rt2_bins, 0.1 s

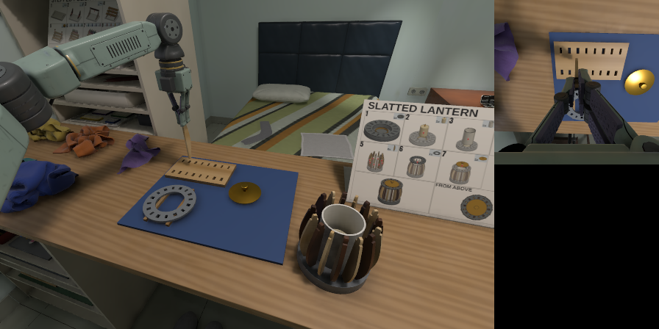R 855 11 984, 1 0 -100, -10 -100 -1, 5. Base. Camera 232 -313 1265, 81 16 -57, 17 -98 -2

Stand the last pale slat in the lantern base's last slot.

0 115 109 130 127 128 133 255 128 128 128
